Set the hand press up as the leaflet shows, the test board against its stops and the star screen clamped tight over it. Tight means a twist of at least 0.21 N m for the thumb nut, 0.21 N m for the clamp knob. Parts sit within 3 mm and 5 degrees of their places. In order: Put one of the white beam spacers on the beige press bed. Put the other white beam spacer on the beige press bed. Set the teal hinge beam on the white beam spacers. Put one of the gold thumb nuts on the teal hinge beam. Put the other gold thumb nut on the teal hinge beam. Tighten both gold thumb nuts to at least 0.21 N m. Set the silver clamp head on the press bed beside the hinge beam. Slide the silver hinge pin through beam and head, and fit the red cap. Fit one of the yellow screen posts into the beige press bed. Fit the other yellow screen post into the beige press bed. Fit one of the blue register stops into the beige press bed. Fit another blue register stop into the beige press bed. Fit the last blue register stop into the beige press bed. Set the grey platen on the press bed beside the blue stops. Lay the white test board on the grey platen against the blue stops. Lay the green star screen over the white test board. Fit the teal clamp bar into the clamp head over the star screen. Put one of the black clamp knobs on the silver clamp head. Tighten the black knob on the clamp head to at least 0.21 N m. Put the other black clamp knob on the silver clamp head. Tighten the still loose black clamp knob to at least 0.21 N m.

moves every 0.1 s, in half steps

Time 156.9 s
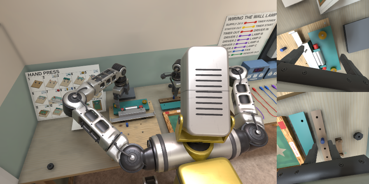C543 R555690440500600500484500599034e613625400 L472678417500600499534500594110e436618355

L489508561500462500500
L489510561500462500500
L489514559502462500500e534506536
L489516555502464500500e536506534
L491516552502466500500
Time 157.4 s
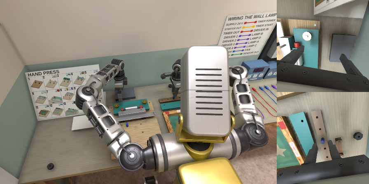C543 R555690440500600500484500599034e614625400 L469681434501600500498500600110e445620366

L492518542500474500500
L492518530500484500500
L495512514
L498504504502498500500
L500500500
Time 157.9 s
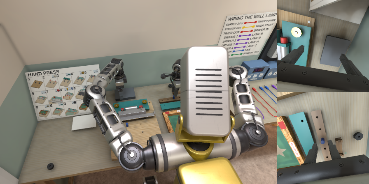C543 R555690440500600500484500599034e614625400 L467685440501600500484500599110e450624371

hold
R500504500
R502518500
R502534498
R502538498
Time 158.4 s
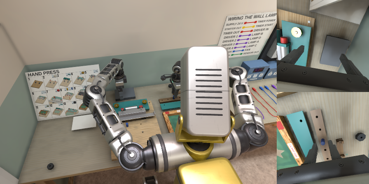C543 R555694440500600500484500599034e614627400 L467685440501600500484500599110e450624370

R502532500
R500522500
R500510500
R500504498
hold
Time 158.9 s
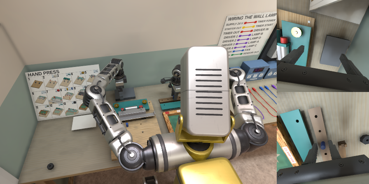C543 R555699440500600500484500599034e614629401 L467685440501600500484500599110e450624370

hold
R500500500500500500473
hold
hold
hold
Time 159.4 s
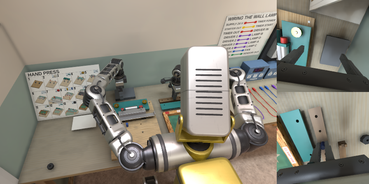C543 R555699440500600500484500599013e614629401 L467685440501600500484500599110e450624370

R500496500
R500474500
R494452496
R473448474
R451456451
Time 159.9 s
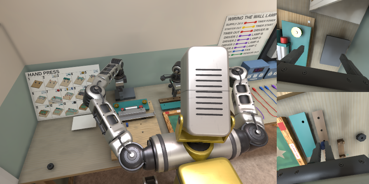C543 R553691438500600500484500599013e613626400 L467685440501600500484500599110e450624370

R437466436
R430472430
R428478426
R428480422e450474497
R426480422
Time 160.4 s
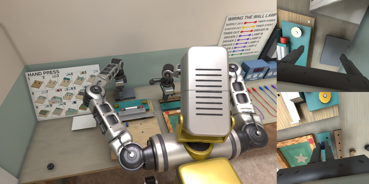C543 R534684418500600500484500599013e603619400 L467685440501600500484500599110e450623371

R424482422
R424486424
R424488424
R424494424
R424502426
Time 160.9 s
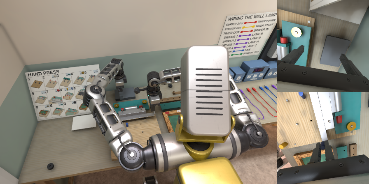C543 R514680397500600500484500599013e585615397 L467685440501600500484500599110e450623371

R430522430
R439538439
R460544458
R481542479
R494526494
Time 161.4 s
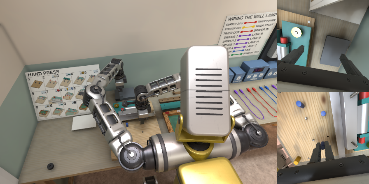C543 R500689384500600500484500599013e570619393 L467685440501600500484500599110e450623371

hold
hold
hold
B503500500
B510500500
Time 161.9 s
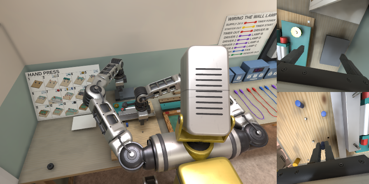C543 R500690384500600500484500599013e570620394 L467684441501600500484500599110e449623371

B515500500
B512500500
hold
hold
hold
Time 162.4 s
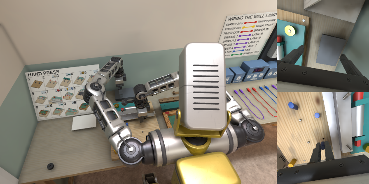C543 R500690388500600500484500599013e569620398 L466685445501600500484500599110e449623375

hold
hold
hold
R498514502
R496526504
R496526504
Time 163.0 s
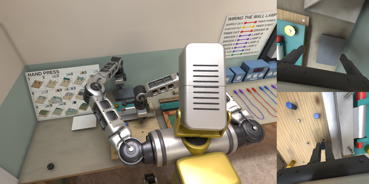C543 R499693388500600500484500599013e568621398 L466685445501600500484500599110e449623375

R498518502
R500514500
R500512498
R500508498
hold
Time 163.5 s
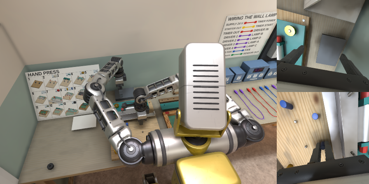C543 R499697389500600500484500599013e568623398 L466685445501600500484500599110e449623375

hold
hold
R500504500
R500508500
R500512500
R500512500
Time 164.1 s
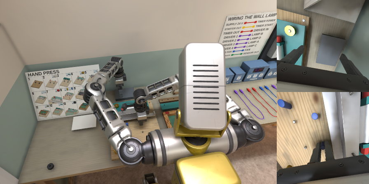C543 R499698389500600500484500599013e567624398 L466685445501600500484500599110e449623375

R500510500
hold
hold
R500506500
R500504500
R500500500
R500498500
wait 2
R500500500
R498502500500500500515
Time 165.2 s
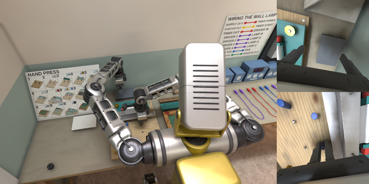C543 R499698389500600500484500599013e567624398 L466685445501600500484500599110e449623375

hold
hold
hold
R502494500 L502502502
R502464500 L509510515
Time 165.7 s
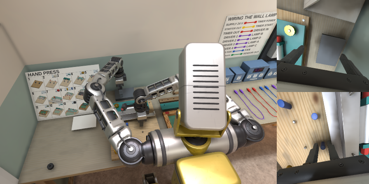C543 R499697389500600500484500599028e567624398 L467685446501600500484500599110e449623375

R506436500500502500500 L518520531
R532446504500510500500 L524530539
R560470507500522500500 L524538541
R572484508500530500500 L516536531
R574492508500536500518 L507528514
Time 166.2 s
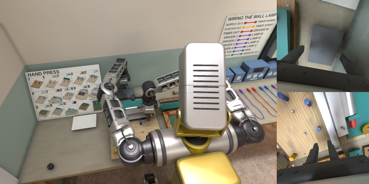C543 R512687390499600501502499600030e579616400 L472694455501600500484500599110e461631383

R574498506498538500500 L500516504
R576500506498538498500
R578502506500538498500e568478500 L500500502500500502500
R576502508500538500500
R576502510500538500500
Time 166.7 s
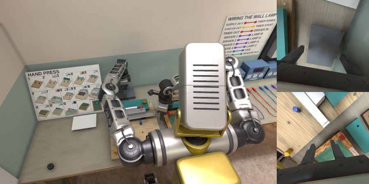C543 R532687392499600500538500593046e599611401 L472695455500600500484500599110e462632384

R576502510500538498500
R576502508500536498500
R576502506500536500500
R576502506498538500500
R578502506498538498500e574496474
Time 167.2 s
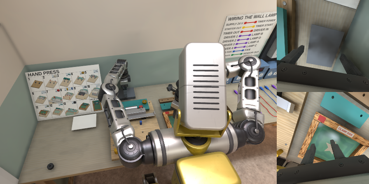C543 R553688394499600500568501573046e619610398 L472695455500600500484500599110e462632384

R578502508500538498500e572496468
R576502506500538498500
R576502506500536500500
R576502504500536500500
R578502504500538498500
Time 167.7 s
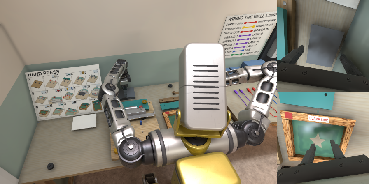C543 R574688395499600500589501545046e641612388 L472695455500600500484500599110e462633384

R578502506500538498500
R574504508500536500500
R570504508500534500500e561540449
R560502507500524498500e548538457
R546500505500514498500
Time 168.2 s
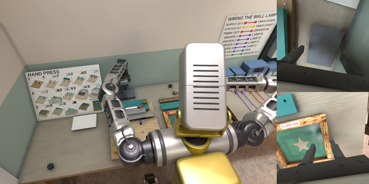C543 R592689397500600500598500518046e658621374 L472695455500600500484500599110e462632384

R526500501
hold
hold
hold
hold
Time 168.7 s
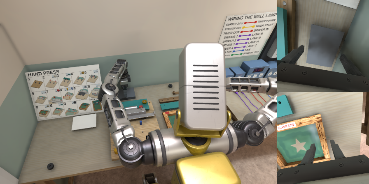C543 R594689397500600500599500516046e661623371 L472695455500600500484500599110e462633384

L498516500
L498532500
L498538500
L498532500
L500522498
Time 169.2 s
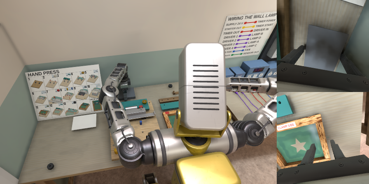C543 R594689397500600500599500516046e661623371 L471703455500600500484500599110e462636384

L500512498
hold
hold
L500500500500500498477
hold
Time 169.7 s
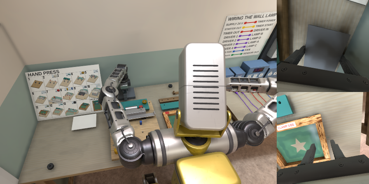C543 R594689397500600500599500516046e661623371 L471703455501600500484500599097e461637384

L500500500500500500500
hold
L500498500
L500488500
L500474498e500476498
L503446486e481456485
L508422466
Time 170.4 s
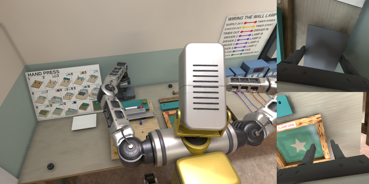C543 R594689397500600500599500516046e661623371 L472698453501600500484500599098e459632383

R500500500 L513420443
L520430421
L525444407e439446443
L526452401e445452439
L526462397e451464441
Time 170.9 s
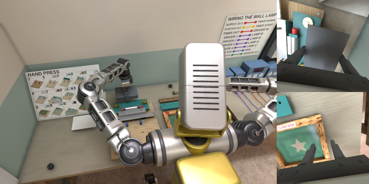C543 R594689397500600500599500516046e661623372 L477680432500600501484499599098e443617369

L526470395e455472441
L528474393e461476444
L528476393
L526480391
L526488391
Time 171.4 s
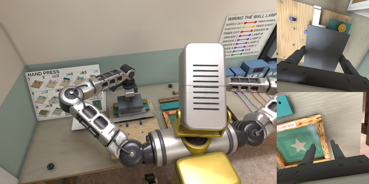C543 R594689398500600500599500516046e661623371 L484673404500600501484499599098e433612353

L526504391e476494457
L526522397e480498465
L523550415e485512483
L518570437e492522502
L510568463e495522510
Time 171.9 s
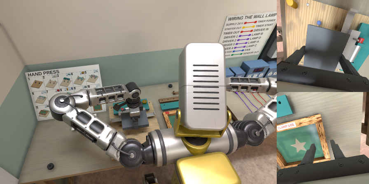C543 R594689397500600500599500516046e661623372 L490683379500600500484500599098e428614347

L505550484e499518512
L500526496e500510506
L500508498
hold
hold
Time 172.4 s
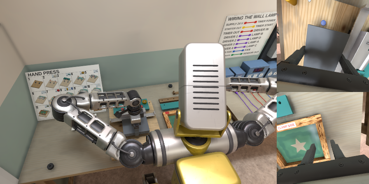C543 R594689397500600500599500516046e661623371 L491690377501600500484500599098e428616348

B499500500
B494500500
B486500500
L500498498 B485500500
hold
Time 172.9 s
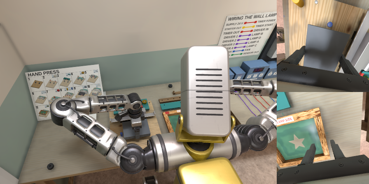C543 R595689392500600500599500516046e661623367 L492690372501600500484500599098e428616344

hold
hold
hold
hold
hold
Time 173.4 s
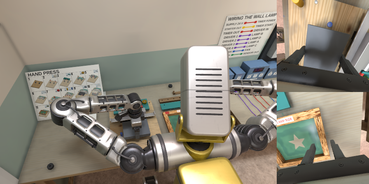C543 R595689393500600500599500516046e661623367 L491690373501600500484500599098e428616344

L498510500
L496520500500500502500
L496524500
L496522502
L498516502
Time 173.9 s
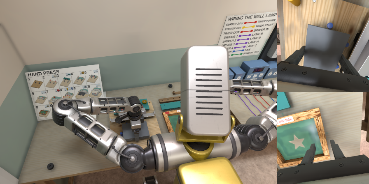C543 R595689393500600500599500516046e661623367 L491695373500600500484500599098e428618345

L500512502
L500512500
L498512500
L498508500
hold
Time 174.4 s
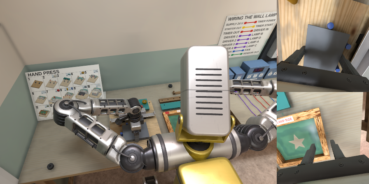C543 R595689393500600500599500516046e661623367 L490698373500600500484500599098e428620346

hold
L500502500
L500506500500500500514
L500504500500500500510
hold
hold
